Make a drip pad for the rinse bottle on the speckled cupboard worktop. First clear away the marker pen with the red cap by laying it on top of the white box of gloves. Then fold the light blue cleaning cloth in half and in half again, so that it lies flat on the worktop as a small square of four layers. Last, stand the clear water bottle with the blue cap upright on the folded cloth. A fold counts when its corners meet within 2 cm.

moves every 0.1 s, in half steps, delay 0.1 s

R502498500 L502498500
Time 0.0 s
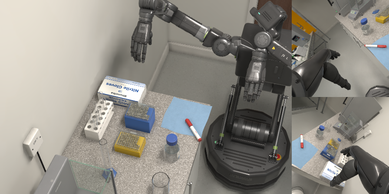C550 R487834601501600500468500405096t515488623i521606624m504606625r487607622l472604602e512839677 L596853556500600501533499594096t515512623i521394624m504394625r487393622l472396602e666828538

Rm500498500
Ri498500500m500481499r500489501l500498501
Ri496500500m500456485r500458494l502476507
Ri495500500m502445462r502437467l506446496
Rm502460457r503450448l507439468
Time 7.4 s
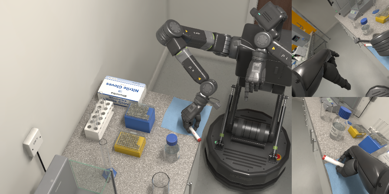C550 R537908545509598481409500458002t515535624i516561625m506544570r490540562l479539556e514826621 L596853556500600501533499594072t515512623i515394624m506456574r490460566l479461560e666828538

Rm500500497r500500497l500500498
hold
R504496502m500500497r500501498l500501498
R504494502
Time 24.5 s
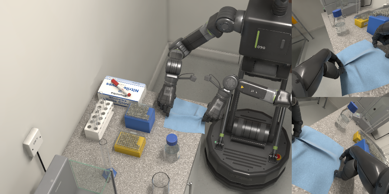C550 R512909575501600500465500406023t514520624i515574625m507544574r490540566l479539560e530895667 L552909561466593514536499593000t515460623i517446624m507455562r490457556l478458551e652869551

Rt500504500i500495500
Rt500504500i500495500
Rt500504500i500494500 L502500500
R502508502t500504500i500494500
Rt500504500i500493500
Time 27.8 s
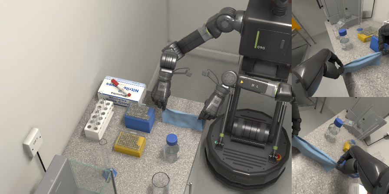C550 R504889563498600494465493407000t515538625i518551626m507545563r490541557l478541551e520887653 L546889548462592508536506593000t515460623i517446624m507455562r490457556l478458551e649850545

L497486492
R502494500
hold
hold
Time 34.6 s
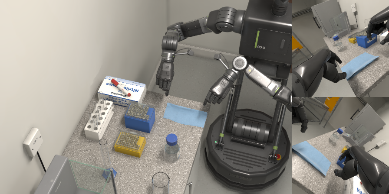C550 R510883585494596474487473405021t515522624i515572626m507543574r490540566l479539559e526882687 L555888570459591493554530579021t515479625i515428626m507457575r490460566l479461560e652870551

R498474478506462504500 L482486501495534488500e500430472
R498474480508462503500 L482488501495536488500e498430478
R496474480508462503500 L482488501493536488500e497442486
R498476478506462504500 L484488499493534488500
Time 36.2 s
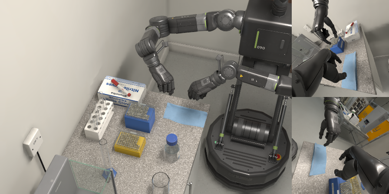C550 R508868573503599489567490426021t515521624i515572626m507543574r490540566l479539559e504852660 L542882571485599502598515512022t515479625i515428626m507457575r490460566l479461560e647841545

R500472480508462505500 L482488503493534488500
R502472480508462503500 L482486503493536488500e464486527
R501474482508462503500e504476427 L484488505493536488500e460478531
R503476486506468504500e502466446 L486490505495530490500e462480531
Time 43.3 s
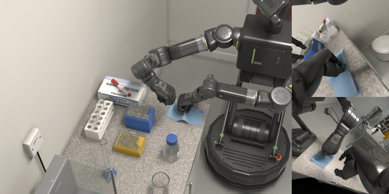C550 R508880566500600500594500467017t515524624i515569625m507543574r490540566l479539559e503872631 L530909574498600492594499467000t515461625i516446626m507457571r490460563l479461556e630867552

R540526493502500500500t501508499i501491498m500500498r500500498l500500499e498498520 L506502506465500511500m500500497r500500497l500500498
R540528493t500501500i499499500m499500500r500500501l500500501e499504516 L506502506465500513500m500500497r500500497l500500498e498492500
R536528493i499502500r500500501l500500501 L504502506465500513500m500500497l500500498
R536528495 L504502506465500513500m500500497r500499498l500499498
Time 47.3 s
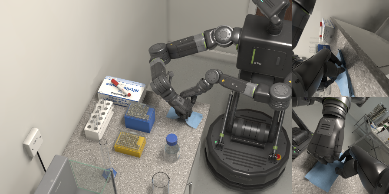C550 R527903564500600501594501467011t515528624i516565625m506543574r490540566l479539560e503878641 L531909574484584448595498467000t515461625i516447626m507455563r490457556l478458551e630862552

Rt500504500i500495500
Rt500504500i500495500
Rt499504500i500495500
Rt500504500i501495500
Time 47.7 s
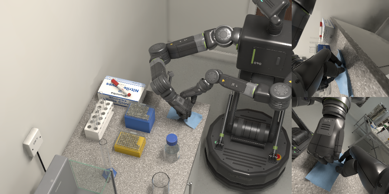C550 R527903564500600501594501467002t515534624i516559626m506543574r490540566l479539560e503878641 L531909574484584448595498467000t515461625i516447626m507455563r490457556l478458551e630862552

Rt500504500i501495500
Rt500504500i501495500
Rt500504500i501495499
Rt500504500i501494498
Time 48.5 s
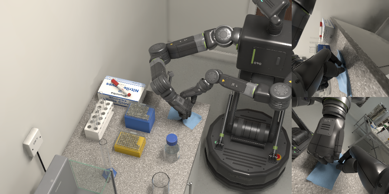C550 R527903564500600501594501467000t514539626i516554626m506543574r490540566l479539560e503878641 L531909574484584448595498467000t515461625i516447626m507455563r490457556l478458551e630862552

Rt502514495i503486495m500500497r500500497l501500497
Ri502486495m500500497r500500497
Rm500500497r500500497l501501497
Rm500500497r500500497
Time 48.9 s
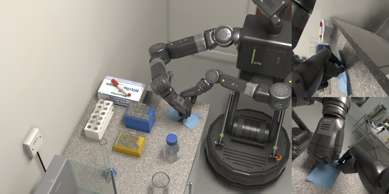C550 R527903564500600501594501467000t514539625i516553626m506543571r490540563l479539557e503878641 L531909574484584448595498467000t515461625i516447626m507455563r490457556l478458551e630862552

Rt502516495m500500497r500500497l500500498 Lt501485495i502515495
R502490500506502504500t503521492i504481492m500500497r500500497l500500498 L500488500508500501500t502480492i504520492
R500484498516502505500t503522492i504480492m500500497l500500498 L498476498518502505500t502479492
R496478494526502504500m500500497r500501497l500501498 L496466496527502506500i504520492
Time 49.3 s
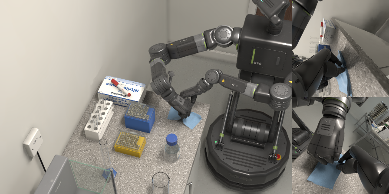C550 R527902564498600504594503467000t514539625i516553626m506544567r490540560l479540554e503878640 L530907574483586452594500467000t515461625i516447626m507455563r490457556l478458551e630862551

R494478494533504506500m500500497l500501498 L496462496531502506500
R494476494533504508500e506480445 L494462498533502506500e513498489
R492476497533502508500m500501498r499501499l500501499e504468450 L492464501533504508500e511486489
R482472501533504510500l500501499e505462458 L486458503533504510500e509480491
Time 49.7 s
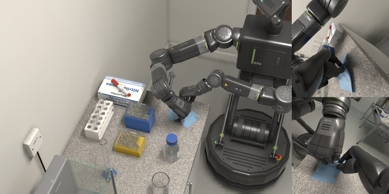C550 R525899564496597524593513466000t514539625i516553626m506544564r491541557l479541552e504876628 L529902574479593469594510467000t515461625i516447626m507455563r490457556l478458551e634862548

R473468508531506512500e503456466 L480452506531506512500e504482496
R467466511529506514500r500501499e498438476 L473452508531506514500e496486502
R467468511529506514500e499420482 L471456510529506514500e492492507
R473472510525506512500r500502499e501424486 L475462508525506512500e491494509
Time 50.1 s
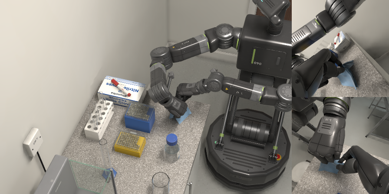C550 R520892565490588546591527468000t514539625i516553626m506545563r490542557l478542551e504866621 L524893576471595493591525467000t515461625i516447626m507455563r490457556l478458551e635858547

R479476508519504509500e503438488 L480468506519504511500e494492506
R488488505510502505500e503466492 L490484503511502507500e494496504
R496494502 L498494502
R502496502500500502500
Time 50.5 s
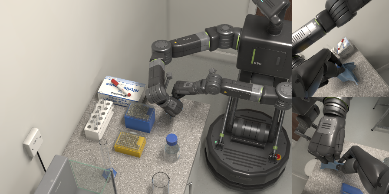C550 R514888567486580559587538469000t514539625i516553626m506545563r490543556l478542551e505853618 L519887577464593507588536469000t515461625i516447626m507455563r490457556l478458551e634857548

L504498502
hold
hold
hold
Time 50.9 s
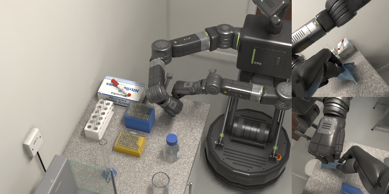C550 R514888567486580559587538469000t514539625i516553626m506545563r490543556l478542551e505852619 L519887577464593507588536469000t515461625i516447626m507455563r490457556l478458551e634857548

hold
R496504500502498506500 L494502502500500506500
R490508501503498512500 L484508503503500512500
R488512503503498516500e502490496 L482514505503500516500
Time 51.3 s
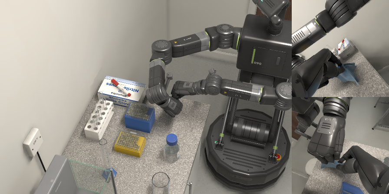C550 R514888567484579559587540470000t514539625i516553626m506545563r490543556l478542551e505852618 L518887577463593507587538469000t515461625i516447626m507455563r490457556l478458551e634857548

R490512505503498516500e500480502 L488514505503498518500
R502508502503500514500e502480496 L502512504503498516500
R516506499503500512500e502492498 L516508497503500510500
R531502492501498508500e505486490 L528500494501500508500
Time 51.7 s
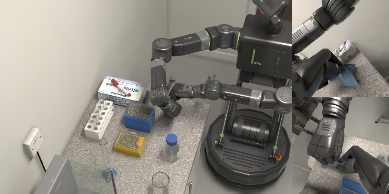C550 R512891567475575561582550472000t514539625i516553626m506545563r490543556l478542551e505850618 L515891578452587509582549471000t515461625i516447626m507455563r490457556l478458551e634863548

R539502489500500506500 L539502491500498506500
R545498487498500506500 L545502489500498506500
R549504486500498506500 L547508484500500506500
R549510484500498504500 L547514484500500504500
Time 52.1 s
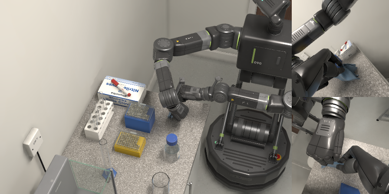C550 R520892565471574561579554473000t514539625i516553626m506545563r490543556l478542551e506848616 L523892575448585509580552472000t515461625i516447626m507455563r490457556l478458551e642865543

R547520484498500504500 L547520486500500504500
R547528484498498506500 L545528489498498506500
R549530486498498506500 L545532487498498506500
R549532486496498506500e510504477 L545534489498498504500
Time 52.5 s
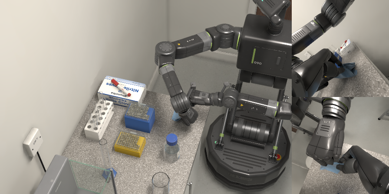C550 R529897561467572561578557474000t514539625i516553626m506545563r490543556l478542551e508849611 L532897572444583508578555472000t515461625i516447626m507455563r490457556l478458551e652872538

R545532487496498504500 L545536489498498504500
R541528489496498502500 L539532491498498504500
R535524491496498502500 L535526491496496502500
R530518494 L530520496
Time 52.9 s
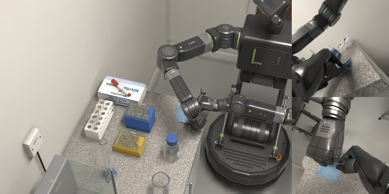C550 R538904558464573558576559474000t514539625i516553626m506545563r490543556l478542551e510851607 L540904569442581506577557473000t515461625i516447626m507455563r490457556l478458551e661881537

R524512494498498500500 L524514496
R516506497 L516506497498500500500
R510500499 L510500499
hold
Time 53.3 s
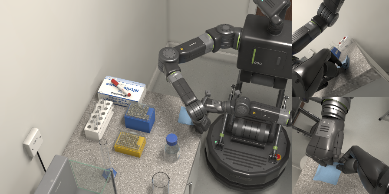C550 R542907557463573557576559474000t514539625i516553626m506545563r490543556l478542551e512852604 L544907568442581504577557472000t515461625i516447626m507455563r490457556l478458551e666885537

L502498500
R502498500
hold
Rt503521492
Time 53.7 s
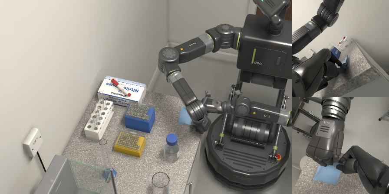C550 R542907557463573557576559474000t514539625i516553626m506545563r490543556l478542551e512852604 L544907568442581504577557472000t515461625i516447626m507455563r490457556l478458551e666885536

R502496502t502514494i502488495m500500502r500499502l500499501 L502496502t501487495i502512495m500500502r500501502l500501501
R502494502t502499498i500503499m500499507r500499504l501499503 L502494502t500502498i500497499m500501507r500501504l501501503
R504492502t501488499i499514499m500499509r500496507l501497506 L504492502t500512499i499487499m500501507r500503507l501502507
Rt501486500i499516500m500499508r500498507l501498507 L506492500t500515500i499485499r500502507l500501505
R506494502t500488500i499514500m500500505r500499505 L508494497m500500502r500501505
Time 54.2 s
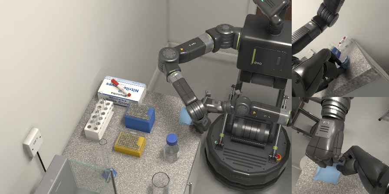C550 R542906557463573557576559474000t515536624i516556625m506544570r490541560l479540554e512852604 L545906568442581504577557472000t515463624i516443625m507456569r490459560l479460554e666885536

R510494499t500495500i499505500r500501503 L508494497t500505500i499495500m500500502r500500502l500500502
R514490495t500499500r500500502l500500501 L514490497m500500502r500500502
R519486490 L520486496m500500502
R521482488t500501500i500499500 L526482496i500501500m500500502l500500501
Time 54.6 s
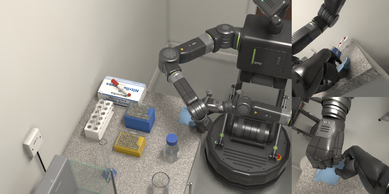C550 R544905556463573557576559474016t515525624i515569625m506543574r490540566l479539559e512852603 L546905567442581504578557472016t515475624i515431625m507456572r490460565l478461558e668884536

R523476488498500500500 L532478496
R517464485490502495500 L542468493e537474483
R509452483479504488500e489480519 L553456486t500499500e548462478
R501444484471504484500 L561448483e556452478
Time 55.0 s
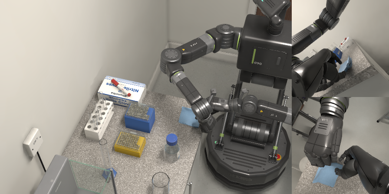C550 R548901553464575555577557472015t515526624i515568625m506543574r490540566l479539559e514850601 L552901566442581504577557472015t515475624i515432625m507457573r490460566l478461559e674881533

R497442488471506484500 L563446481e561442481
R489446489473512488500 L566452473504504496500e567414481
R483454487475518490500 L571460462509506489500e569410487
R477460490477522492500 L577466454511508487500e572452498
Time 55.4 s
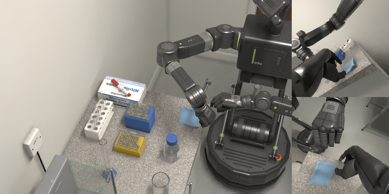C550 R547890549475588540580541457015t515526624i515568625m506543574r490540566l479539559e510846609 L565890561442582505578556472015t515474624i515432625m507457574r490460566l478461559e687869529

R473458492477526494500 L579468452511510485500e571494507
R473456492477526494500 L569474461509510487500e555512508
R471458490477526494500 L554478470509508491500e539512507
R471458490477526494500 L531488484e520508504
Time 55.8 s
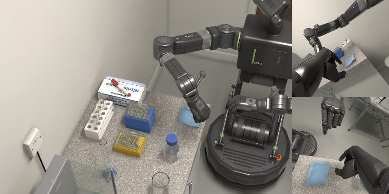C550 R542881546487595528573528438015t515526624i515568625m506543574r490540566l479539559e506845618 L581884552451586514581551472014t515474624i515432625m507457574r490460566l478461559e701863530

R471458490477526494500 L512494493502502498500e506504502
R475466494482522495500
R482474495486516497500
R492484497492508499500
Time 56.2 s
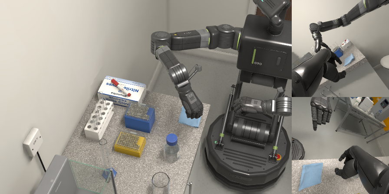C550 R536874543495599514561514422015t515526624i515568625m506543574r490540566l479539559e503845626 L585883550453587517582550471014t515474624i515432625m507457574r490460566l478461559e704864530

R500492498 L504498502
hold
hold
hold
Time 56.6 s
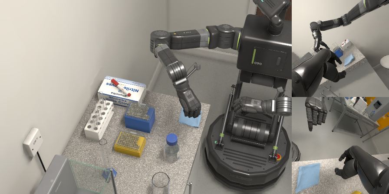C550 R534872543496599511558511420015t515526624i515568625m506543574r490540566l479539559e503845627 L585883550453587517582550471014t515474624i515432625m507457574r490460566l478461559e704864530

Rt500497501i500504501m500500502
Rt500487502i501515502m499502516
Rt500474501i504526501m498519538
Rt500470499i504529499m499551546
Rt500475496i505522497m499554532
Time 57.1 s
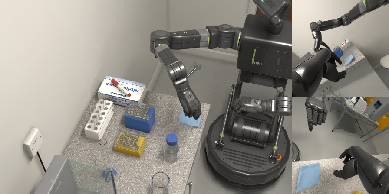C550 R534872543496599511559511420037t515513626i517584627m505546594r490540566l479539559e503845627 L585883550453587517582550471014t515474624i515432625m507457574r490460566l478461559e704864530

Rt500486497i505512498m502538512
Rm502520500
hold
R502496500500502500500t500503501i501498501m500500499
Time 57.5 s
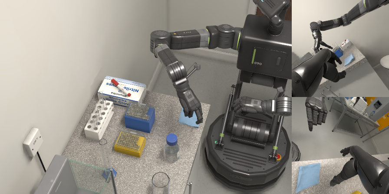C550 R534872543496599511559511420096t515488623i523605625m506601626r490540566l479539559e503845627 L585883550453587517582550471014t515474624i515432625m507457574r490460566l478461559e704864530

R487486483496506498500t500509502i501493501m500491500
R469472462494510498500t500511501i500489500m500488500
R451470442492514499500t500503501i500498500m500498500
R440474424490514499500t500498499i500502499m500499500
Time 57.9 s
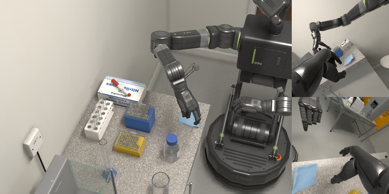C550 R531870539498600509555509417085t515496625i524596626m506597625r490540566l479539559e504844625 L585883550453587517582550471014t515474624i515432625m507457574r490460566l478461559e704864530

R436488419490514499500t500502500i500498500m500498500e521488440
R436498419492512499500t500503500
R444500430494510498500t500504500
R456502443494508500500t500503500m500498500
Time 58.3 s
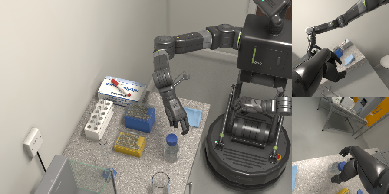C550 R518866522500600503547503412081t515498625i524594625m506594625r490540566l479539559e508842614 L585883550453587517582550471014t515474624i515432625m507457574r490460566l478461559e704864531

R475498468t500499500m500499500 L502498502
R493498488t500501500i500499500m500499500
Rt500508501i500496501m500496500r500500498l500500499
Rt500501500i500500499m500501500r500501500l500500501
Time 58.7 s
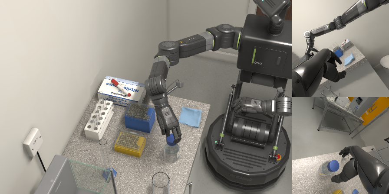C550 R511867513501600501544501410079t515499625i524593626m506593625r490540566l479539559e512842606 L585883550453587517582550471014t515474624i515432625m507457574r490460566l478461559e704864530

R502498502t500503500i500498500m500498500r500500499l500500499
R504510500t500496499i500502500m500502500r500500501l500500501
R506526498
R506538500m500502500
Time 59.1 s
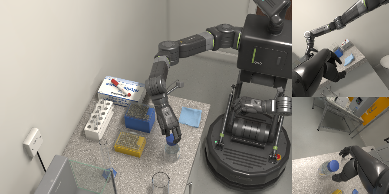C550 R511868513500600501544500410073t515503625i524592626m506591625r490540565l478539559e512842606 L585883550453587517582550471014t515474624i515432625m507457574r490460566l478461559e704864530

R504540500
R504536502
R504526502
R504514502
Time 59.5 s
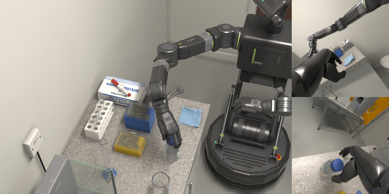C550 R512877513500600501544500410078t515500624i524593626m506593625r490540566l478539560e511847607 L585883550453587517582550471014t515474624i515432625m507457574r490460566l478461559e704864530

hold
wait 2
Rt500504500i500498500m500496500
Rt500505500i500497500m500495500
Rm500495500
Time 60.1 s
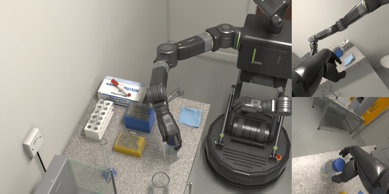C550 R512879513500600501544500410077t515501624i524593626m506592625r490540566l478539560e510848608 L585883550453587517582550471014t515474624i515432625m507457574r490460566l478461559e704864530

Rt500505500i500497500m500495500
Rt500504500i500497500m500495500
Rt500504500m500495500
Rt500504500i500497500m500495500
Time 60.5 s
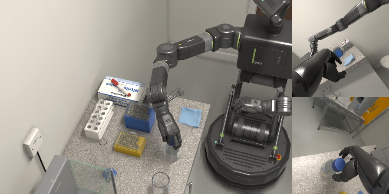C550 R512879513500600501544500410065t515507624i524589626m506585625r490540566l478539560e510848608 L585883550453587517582550471014t515474624i515432625m507457574r490460566l478461559e704864530

Rt500504500i500497500m500495500
Rt500504500i500497500m500495500
Rt500504500i500497500m500495500
Rt500504500i500497500m500495500
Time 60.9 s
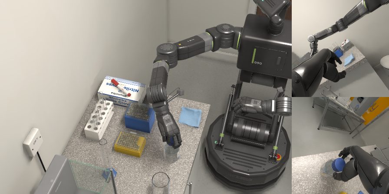C550 R512879513500600501544500410056t515511624i523585626m506579625r490540566l478539560e510848608 L585883550453587517582550471014t515474624i515432625m507457574r490460566l478461559e704864530

Rt500504500i500496500m500495500
Rt500504500i500496500m500495500
Rt500504500i500496500m500498500
Rt500499500i500495500m501500500
Ri500495500
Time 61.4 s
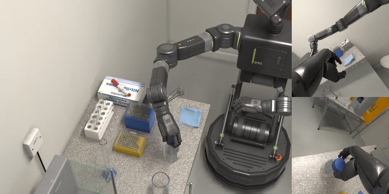C550 R512879513500600501544500410045t515516625i523580626m506574626r490540566l478539560e510848608 L585883550453587517582550471014t515474624i515432625m507457574r490460566l478461559e704864530

Ri500494500
Ri500494500
Ri500493500
Rt500505499i500497499m499497499
